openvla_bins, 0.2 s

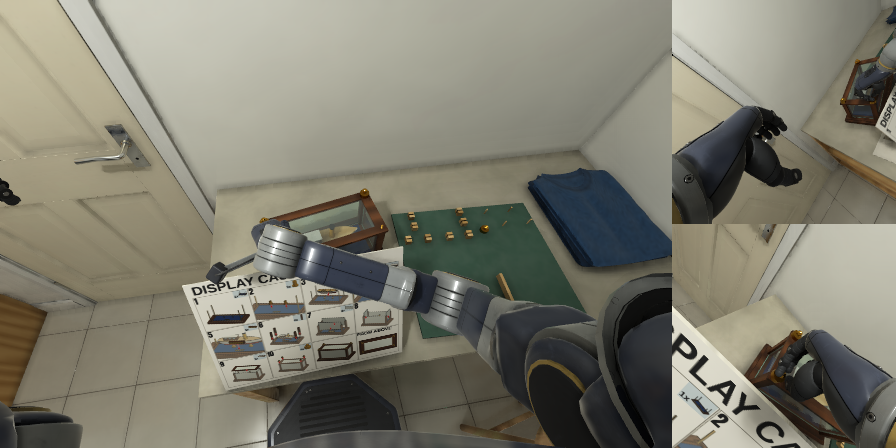R -143 74 662, 0 55 83, -43 -75 50, 0, tips -2 41 119, 21 43 117, 5 58 120, -10 43 56, -22 42 51. L -457 -1 379, 8 38 92, -36 87 -33, 66, tips 15 -6 125, 21 -87 125, 4 -87 125, -12 -88 122, -27 -89 109. Base. Head -9 56. Camera 1576, 0 -55 -83

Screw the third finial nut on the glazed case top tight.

129 128 127 128 127 128 52 135 119 131 130 142 132 128 135 131 128 127 131 128 127 130 128 128 127 128 128 128 175 128 128 128 128 128 128 128 128 128 128 128 128 128 128 128 128 128 128 128 128
